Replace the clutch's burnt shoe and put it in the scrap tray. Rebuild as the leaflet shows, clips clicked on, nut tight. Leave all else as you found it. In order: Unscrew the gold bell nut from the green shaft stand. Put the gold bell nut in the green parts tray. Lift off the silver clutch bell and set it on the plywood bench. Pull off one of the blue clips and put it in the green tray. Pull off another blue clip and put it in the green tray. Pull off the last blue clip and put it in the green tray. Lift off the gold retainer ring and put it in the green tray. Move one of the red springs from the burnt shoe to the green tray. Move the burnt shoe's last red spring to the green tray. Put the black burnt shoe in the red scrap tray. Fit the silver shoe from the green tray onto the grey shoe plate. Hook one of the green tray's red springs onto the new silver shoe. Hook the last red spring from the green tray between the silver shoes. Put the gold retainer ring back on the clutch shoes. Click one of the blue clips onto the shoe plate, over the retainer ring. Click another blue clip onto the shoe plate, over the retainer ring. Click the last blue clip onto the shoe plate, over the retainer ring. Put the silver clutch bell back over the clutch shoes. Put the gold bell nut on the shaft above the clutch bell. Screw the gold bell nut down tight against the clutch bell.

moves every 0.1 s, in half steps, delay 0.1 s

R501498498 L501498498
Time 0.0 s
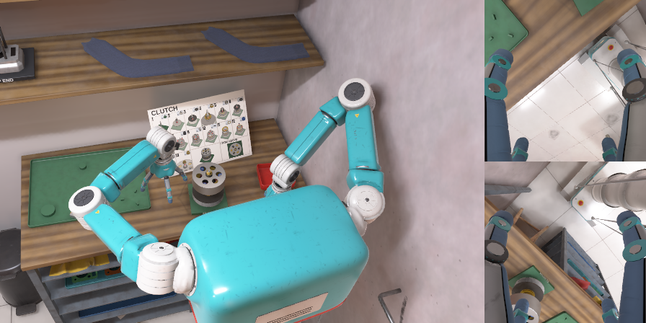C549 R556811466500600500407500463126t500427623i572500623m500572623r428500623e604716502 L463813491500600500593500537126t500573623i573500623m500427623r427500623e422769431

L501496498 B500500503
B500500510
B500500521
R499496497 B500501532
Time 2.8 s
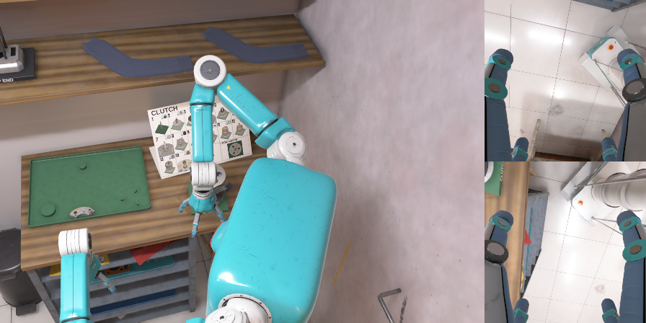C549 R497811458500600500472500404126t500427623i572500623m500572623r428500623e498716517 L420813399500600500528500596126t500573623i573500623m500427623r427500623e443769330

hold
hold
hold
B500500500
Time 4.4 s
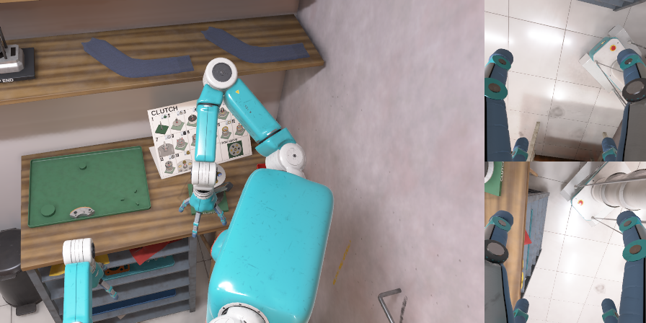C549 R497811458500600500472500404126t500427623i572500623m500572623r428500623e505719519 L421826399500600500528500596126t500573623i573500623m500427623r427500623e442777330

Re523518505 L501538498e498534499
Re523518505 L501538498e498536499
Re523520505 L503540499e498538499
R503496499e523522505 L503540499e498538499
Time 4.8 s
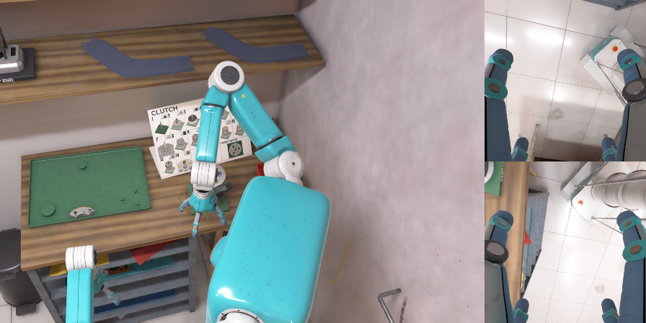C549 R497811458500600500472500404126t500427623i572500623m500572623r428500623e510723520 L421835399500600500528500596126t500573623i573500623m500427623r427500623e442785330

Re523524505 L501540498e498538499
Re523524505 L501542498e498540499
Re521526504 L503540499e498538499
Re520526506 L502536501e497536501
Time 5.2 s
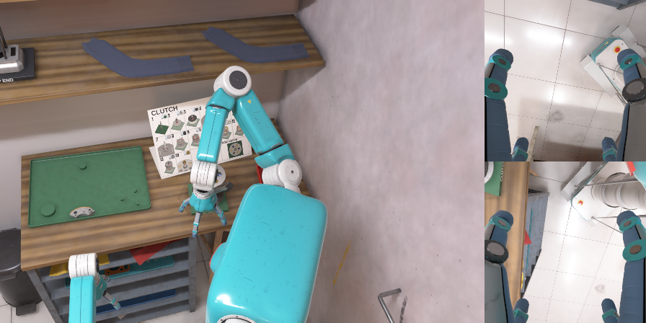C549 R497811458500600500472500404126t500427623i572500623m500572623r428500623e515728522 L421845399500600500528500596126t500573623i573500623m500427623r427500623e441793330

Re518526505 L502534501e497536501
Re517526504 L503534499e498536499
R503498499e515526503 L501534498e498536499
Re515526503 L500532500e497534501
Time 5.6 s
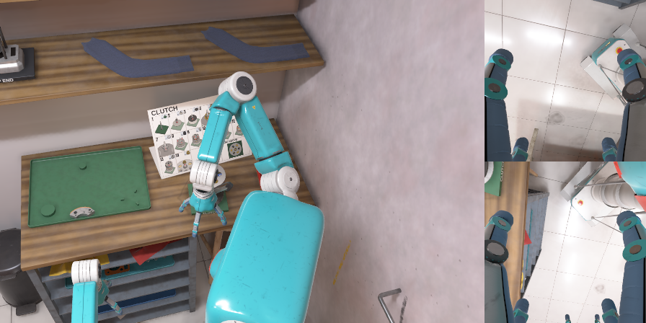C549 R497811458500600500472500404126t500427623i572500623m500572623r428500623e519733523 L421853399500600500528500596126t500573623i573500623m500427623r427500623e441801329

Re515528503 L502532501e497534501
Re516528501 L503532499e497534498
R501498498e514530500 L501528498e497532498
Re513530501 L501524498e496532500
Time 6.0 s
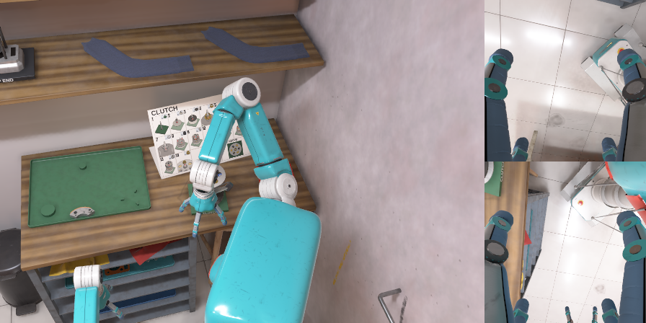C549 R497811458500600500472500404126t500427623i572500623m500572623r428500623e522739523 L421861399500600500528500596126t500573623i573500623m500427623r427500623e441809329

Re509526501 L501520498e497528501
Re507518500 L502518501e497520501
R503498499e504514500 L502516501e497516501
Re504512500 L501512498e498512499
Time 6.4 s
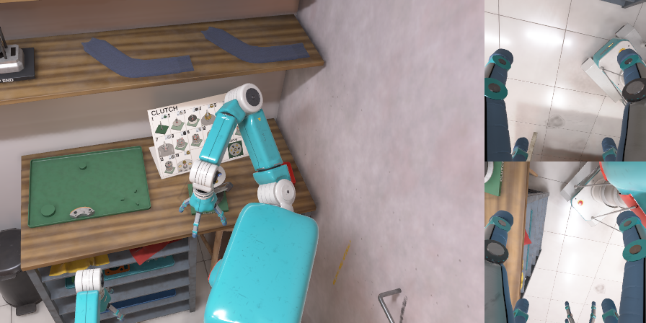C549 R497811458500600500472500404126t500427623i572500623m500572623r428500623e525745524 L421866399500600500528500596126t500573623i573500623m500427623r427500623e440814329

L501506498e498508499
L503502499
hold
hold
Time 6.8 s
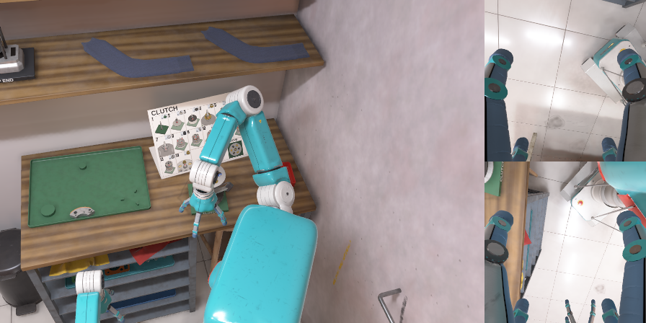C549 R497811458500600500472500404126t500427623i572500623m500572623r428500623e526747524 L421868399500600500528500596126t500573623i573500623m500427623r427500623e440816329

hold
L500498500 B500500499
B502500493
B505500481
B508500465
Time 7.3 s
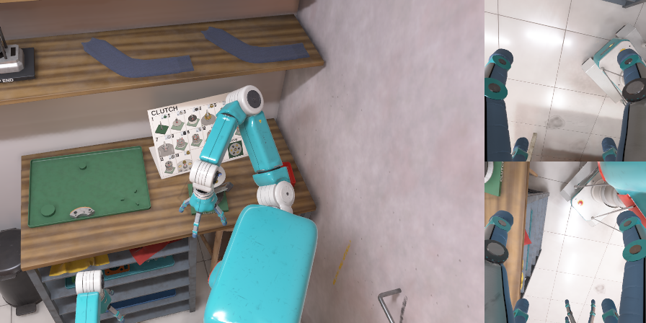C549 R497811458500600500471500404126t500427623i572500623m500572623r428500623e525747524 L420868399500600500528500596126t500573623i573500623m500427623r427500623e439816329

B510499453
R502498501 L501498503 B512497444
R502498501 L501498503 B515495436
B518493432
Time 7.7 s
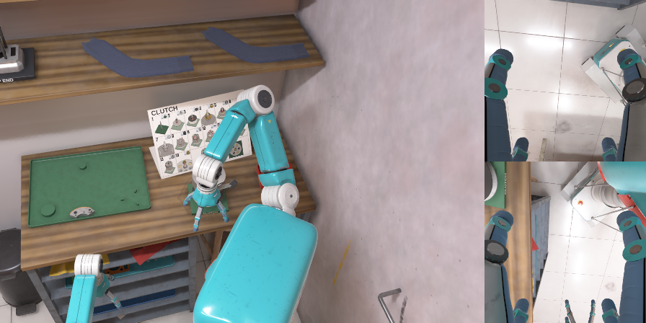C549 R500811464500600500460500409126t500427623i572500623m500572623r428500623e536747526 L416868415500600500540500592126t500573623i573500623m500427623r427500623e426816344

B519491433
B519489438
B519486446
B518484450
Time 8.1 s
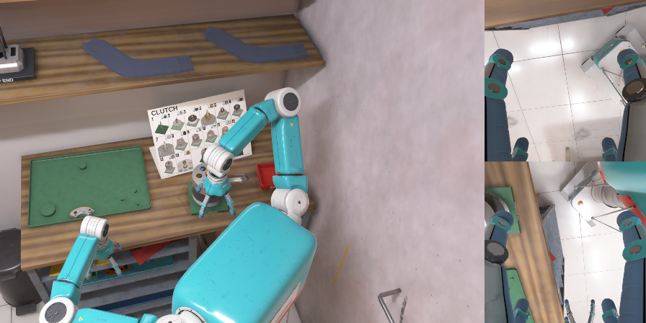C549 R508811475500600500438500421126t500427623i572500623m500572623r428500623e558747525 L414868448500600500561500579126t500573623i573500623m500427623r427500623e406816377

B517482454
B515480461
B512478470
B509476481
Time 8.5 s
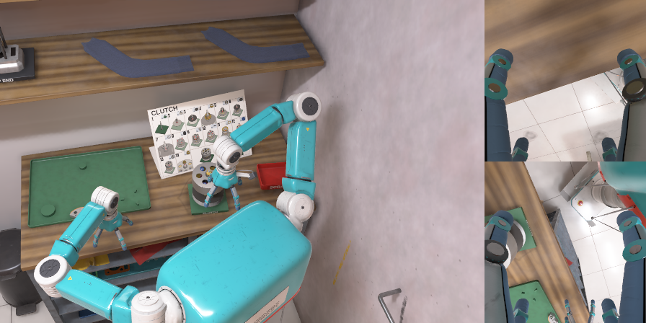C549 R514811483500600500424500435126t500427623i572500623m500572623r428500623e574747522 L417868476500600500576500565126t500573623i573500623m500427623r427500623e395816407

B506474493
B502473506
L500496496
B497473507
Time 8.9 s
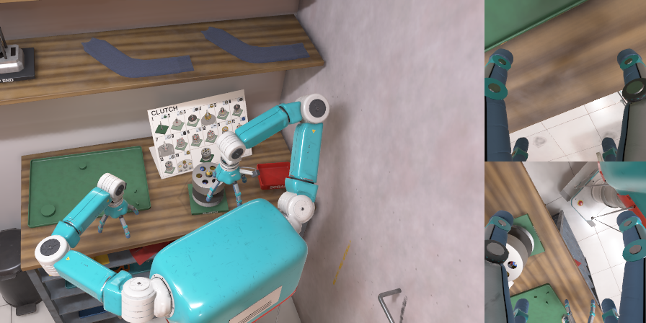C549 R516811487500600499419500441126t500427623i572500623m500572623r428500623e578747521 L419868486500600500580500560126t500573623i573500623m500427623r427500623e392816419

B497474499
R501498503 B498474495
B498474492
R501498498 B498473492
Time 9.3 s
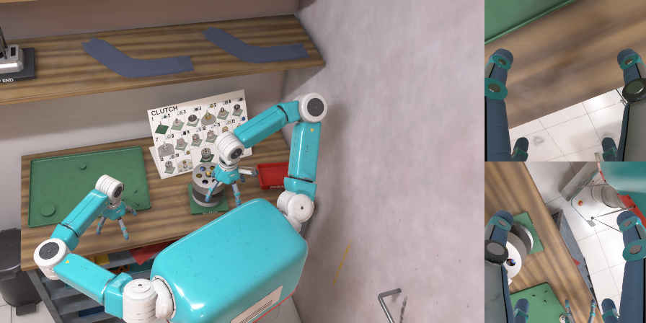C549 R515811486500600500420500440126t500427623i572500623m500572623r428500623e577747522 L418868485500600500580500560126t500573623i573500623m500427623r427500623e391816418

B499473491
B499473490
B499472493
B500472490
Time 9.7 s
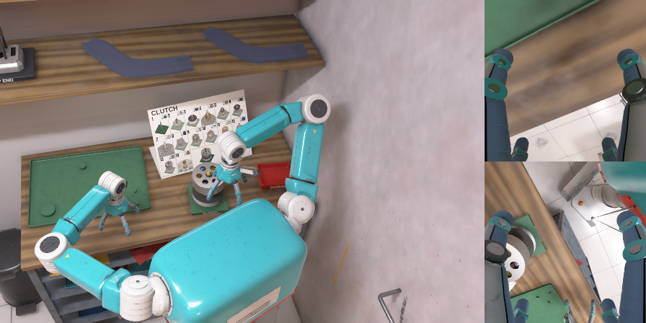C549 R516811487500600500418500443126t500427623i572500623m500572623r428500623e579747521 L420868489500600500582500558126t500573623i573500623m500427623r427500623e391816422

B500471489
B500470492
B500470490
B501469491
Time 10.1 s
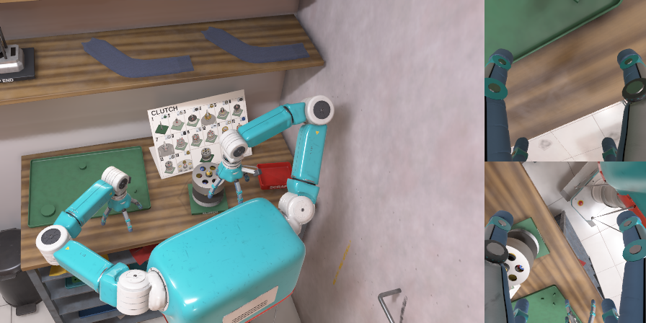C549 R518811489500600500415500447126t500427623i572500623m500572623r428500623e583747519 L421868495500600500584500554126t500573623i573500623m500427623r427500623e390816430

B501468491
B501467495
B500466495
B500466494
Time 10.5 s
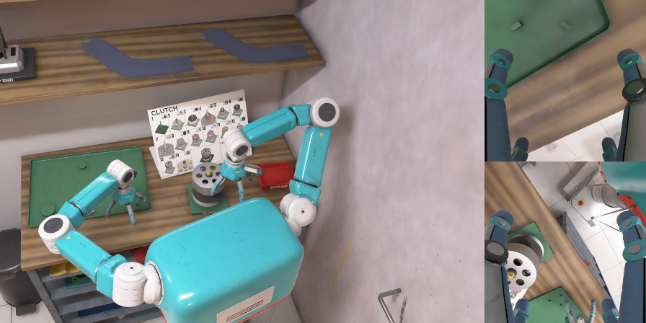C549 R520811491500600500412500452126t500427623i572500623m500572623r428500623e587747517 L424868502500600500587500549126t500573623i573500623m500427623r427500623e389816439

B500465492
B501464492
B501463495
B500462500
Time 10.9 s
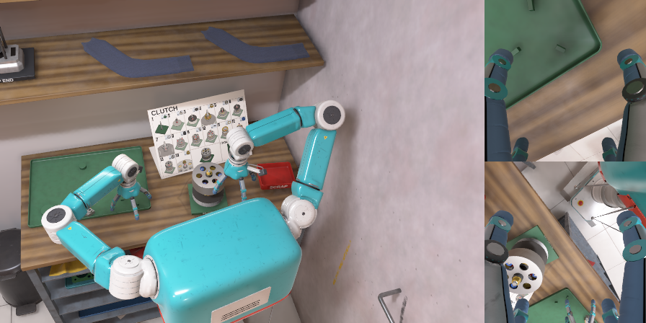C549 R523811492500600500410500457126t500427623i572500623m500572623r428500623e591747514 L428868510500600500590500543126t500573623i573500623m500427623r427500623e389816449

B500462501
B500462495
B499461499
B499460500
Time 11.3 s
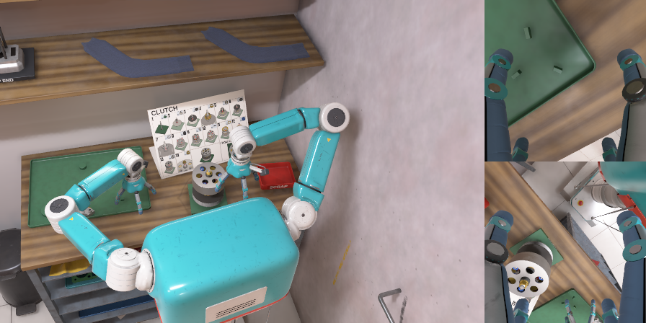C549 R525811493500600500408500462126t500427623i572500623m500572623r428500623e594747513 L431868516500600500592500539126t500573623i573500623m500427623r427500623e388816457

B499460495
B499459498
B498459499
B498458496
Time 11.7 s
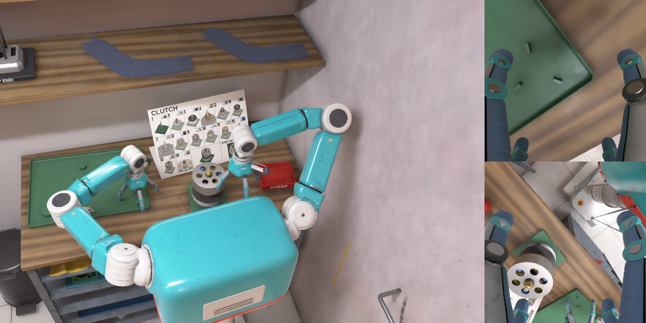C549 R526811495500600500407500464126t500427623i572500623m500572623r428500623e595747512 L433868519500600500593500536126t500573623i573500623m500427623r427500623e389816462

L502496497 B498458494
B499458494
R501498498 B498458494
B498457499
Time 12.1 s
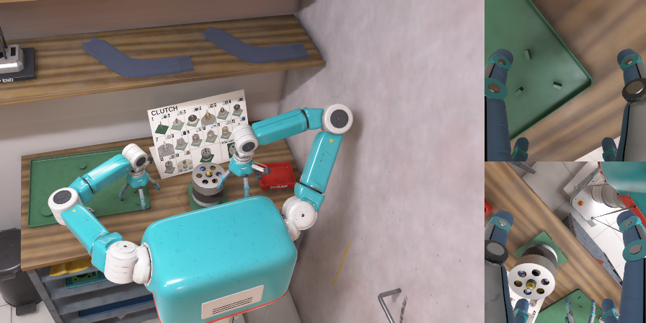C549 R527811495500600500406500466126t500427623i572500623m500572623r428500623e597747511 L434868522500600500594500534126t500573623i573500623m500427623r427500623e389816465

hold
hold
hold
hold
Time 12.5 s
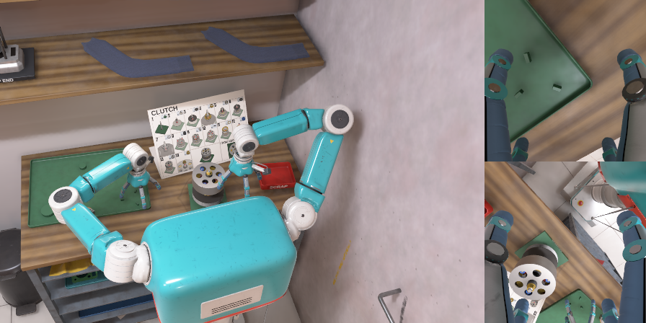C549 R527811495500600500406500466126t500427623i572500623m500572623r428500623e597747511 L434868522500600500594500534126t500573623i573500623m500427623r427500623e389816465

hold
hold
B500500500
hold
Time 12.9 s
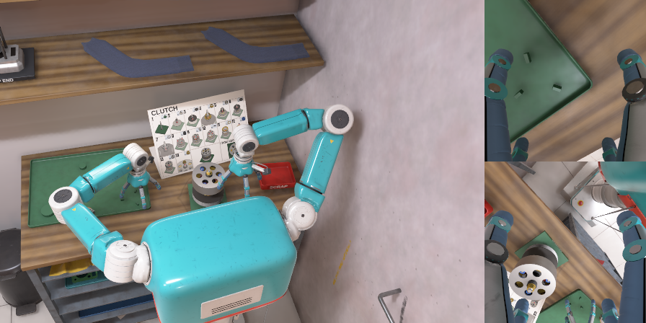C549 R527811495500600500406500466126t500427623i572500623m500572623r428500623e597747511 L434868522500600500594500534126t500573623i573500623m500427623r427500623e389816465

L500498500
hold
hold
hold
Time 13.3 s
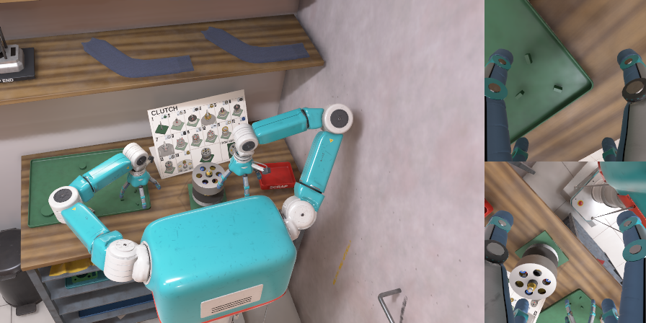C549 R527811495500600500406500466126t500427623i572500623m500572623r428500623e597747511 L434868522500600500594500534126t500573623i573500623m500427623r427500623e389816465

hold
hold
hold
hold
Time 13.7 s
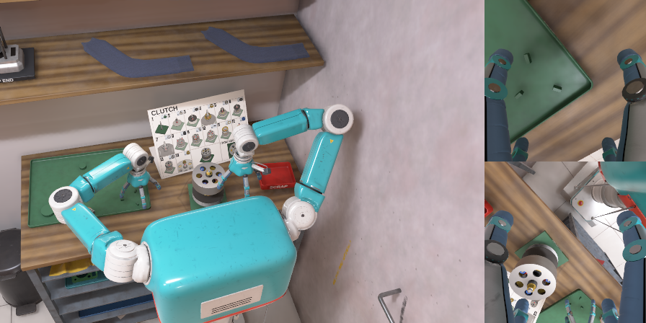C549 R527811495500600500406500466126t500427623i572500623m500572623r428500623e597747511 L434868522500600500594500534126t500573623i573500623m500427623r427500623e389817465

hold
hold
hold
hold
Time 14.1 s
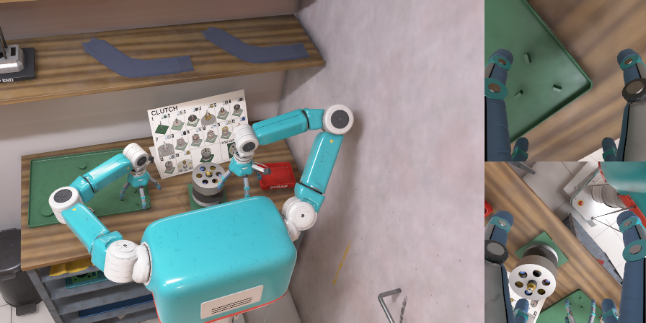C549 R527811495500600500406500466126t500427623i572500623m500572623r428500623e597747511 L434868522500600500594500534126t500573623i573500623m500427623r427500623e389817465

hold
hold
R499498502
R495500511497502501500
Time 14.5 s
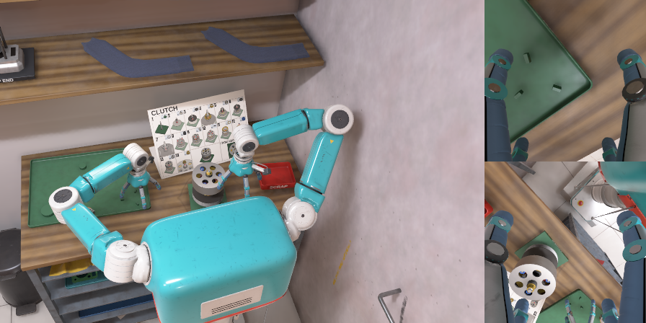C549 R527811495500600500406500466126t500427623i572500623m500572623r428500623e597747511 L434868522500600500594500534126t500573623i573500623m500427623r427500623e389817465

R487504527492504502500e498504506
R481510547488508504500e497504505
R480518568487510506500e497508508
R483528589487512506500e496514514
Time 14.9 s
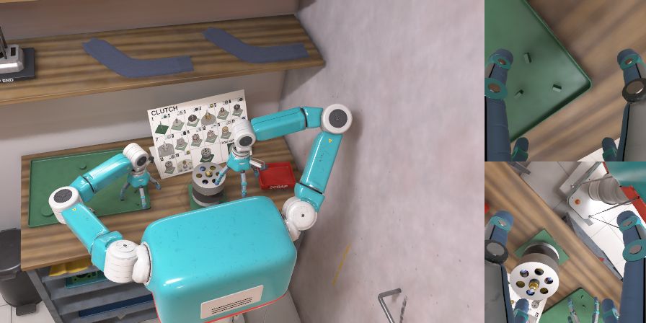C549 R524813501498600494405497469126t500427623i572500623m500572623r428500623e596748512 L434868522500600500594500534126t500573623i573500623m500427623r427500623e389816465

R493538610490516505500e495516516
R510548628494518506500e499516513
R530556638500518504500e499516513
R551560642504518500500e499516513
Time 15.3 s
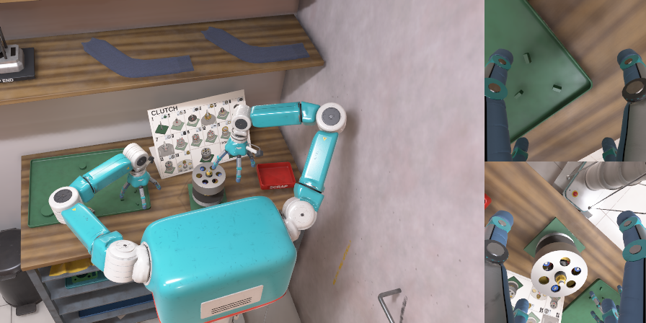C549 R523822524493599486402491481126t500427623i572500623m500572623r428500623e595751515 L434868522500600500594500534126t500573623i573500623m500427623r427500623e389817465

R572562639508518498500e500516512
R587558627512514496500e502514511
R592548612514512493500e502512508
R587536590514508490500e500510507
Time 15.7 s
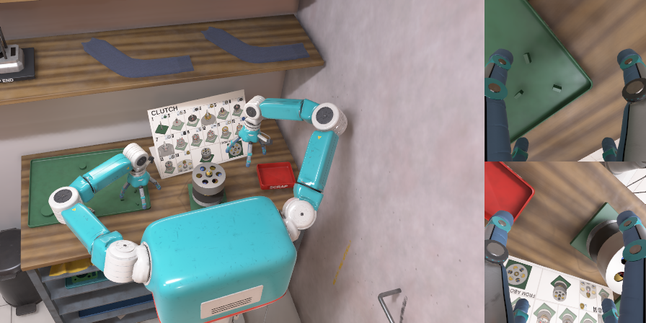C549 R538836554493599491401492493126t500427623i572500623m500572623r428500623e595755518 L434868522500600500594500534126t500573623i573500623m500427623r427500623e389816465

R575526565511506490500e501508506
R554514542507504493500e501504503
R529504521505502496500e499502502
R510500507
